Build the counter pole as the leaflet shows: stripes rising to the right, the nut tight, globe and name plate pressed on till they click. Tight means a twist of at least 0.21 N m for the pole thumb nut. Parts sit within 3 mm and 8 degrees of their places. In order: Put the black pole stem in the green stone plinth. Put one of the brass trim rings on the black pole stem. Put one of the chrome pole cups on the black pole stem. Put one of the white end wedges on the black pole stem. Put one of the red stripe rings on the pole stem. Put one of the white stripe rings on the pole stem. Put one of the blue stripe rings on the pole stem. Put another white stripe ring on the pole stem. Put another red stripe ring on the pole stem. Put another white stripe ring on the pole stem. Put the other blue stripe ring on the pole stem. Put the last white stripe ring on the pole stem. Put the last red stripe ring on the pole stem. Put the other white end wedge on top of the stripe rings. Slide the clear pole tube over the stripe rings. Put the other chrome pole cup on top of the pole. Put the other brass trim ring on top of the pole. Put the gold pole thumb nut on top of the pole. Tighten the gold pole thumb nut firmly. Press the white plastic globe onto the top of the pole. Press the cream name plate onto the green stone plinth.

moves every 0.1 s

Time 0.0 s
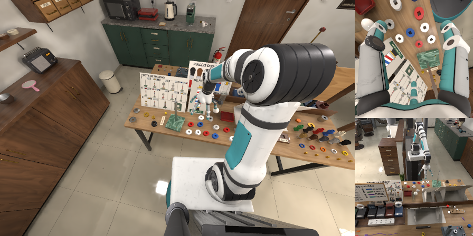C557 R541659377500600500400500504158t500410647i585472647m553573647r447573647l415472647e544533297

R501499499
R497501496500502500500t500502501i497501501m498497501r502497501l503501501
R491504492500504501500t500506502i491503503m494492503r506492503l509503503
R482509485501508501500t500503500i497501500m498498500r502498500l503501500
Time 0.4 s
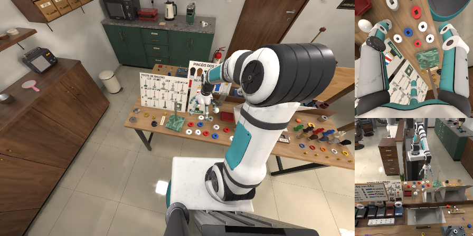C557 R538660375500600500400500508154t500414648i581474648m550568648r450568648l419474648e544533296

R472514477501513501500t500503499i498501499m499498499r501498499l502501499
R464517472500516501500i500500498m500500498r500500498l500500498
R461519470500518502500t500503499i498501499m499498499r501498499l502501499
R460520469501518502500t500504500i496501500m498497500r502497500l504501500
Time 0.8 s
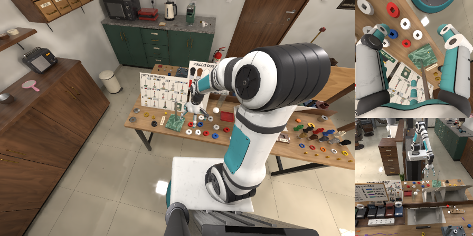C557 R522668364498600501405498532149t500417647i579474647m549567647r451567647l421474647e540533294

R460520468501518502500t500505500i496501500m497496500r503496500l504501500
R460520468500518502500t500507500i494502500m496494500r504494500l506502500
R460520470500518502500t500509500m497497500r503497500
R460520476501518502500t500509500i494502500m497496500r503496500l506502500
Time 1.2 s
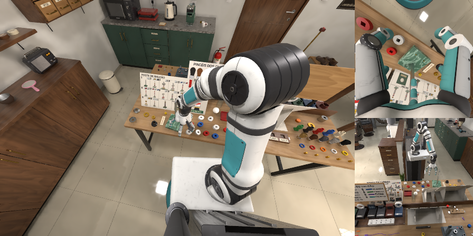C557 R504677351497600503417496556135t500426647i572476647m545562647r455562647l428476647e533533293

R459520485501518502500t500507500m497497500r503497500
R457520498501518503500t500506500i494502500m496494500r504494500l506502500
R455520511501518502500t500505500i492503500m495493500r505493500l508503500
R454520519501518502500t500506500i490503500m494491500r506491500l510503500
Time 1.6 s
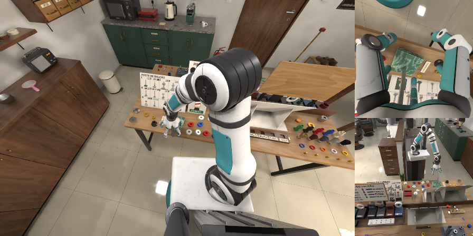C557 R485686352497600505435494576119t500434647i565479647m540555647r460555647l435479647e522538300

R454520522501518502500t500505500i496501500m497497500r503497500l504501500
R455520522502518502500t500505500i496501500m497496500r503496500l504501500
R455520523502518502500t500505500i495502500m497496500r503496500l505502500
R456519522502518502500t500506500i492503500m495493500l508503500
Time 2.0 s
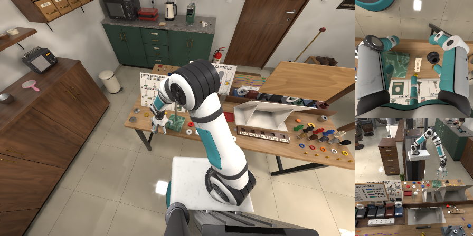C557 R466695362497600508458492590105t500440647i559481647m536550647r464550647l441481647e509549309

R457519521502518501500t500507500i496502500m497496500r503496500l504502500
R464518518502515501500t500503500i496501500m497496500r503496500l504501500
R473516513501510501500t500504500i495501500m498496500r503496500l505501500
R485512507501506501500t500502500m498497500r503496500
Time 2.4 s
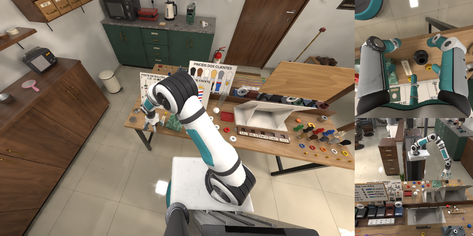C557 R452703369498600510476490597094t500446647i553483647m532544647r467545647l447483647e499561314

R494508503t500508499i490503499m494492499r506492499l510503499
R499503500t500501500i499501500m499499500r501499500l501501500
Rt500499500r499500500
R501499499i503499500r498502500
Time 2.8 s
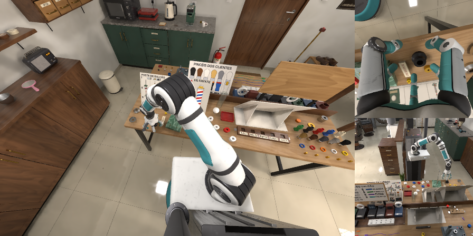C557 R451705369498599510477489597089t500447647i550484647m531542647r469543647l450484647e497564315

hold
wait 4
R502498498
hold
hold
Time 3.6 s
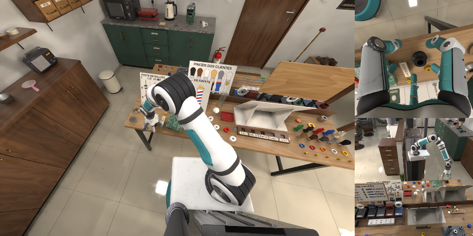C557 R451704369498599510477489597090t500447647i551484646m531543647r469543646l449484647e497563315

hold
R501504500
R502510500500501501500
R503517500
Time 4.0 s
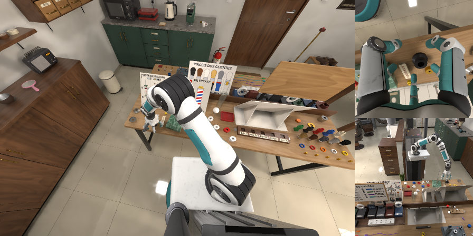C557 R451708369497599510478489597090t500447647i551484646m531543647r469543646l449484647e497565316

R502521500
R502518500
R501511499
R501504499
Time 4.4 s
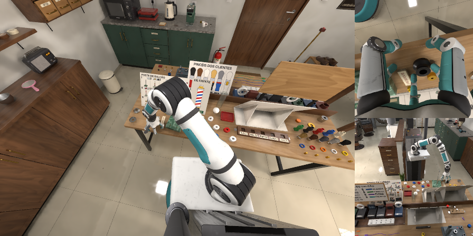C557 R452715369497599510478489597090t500447647i551483646m531543647r469543646l449484647e495570318

hold
hold
Rt500502500i498501500m499498500r501499500l502500500
Rt500505500i495502500m497496500r503496500l505501500
hold
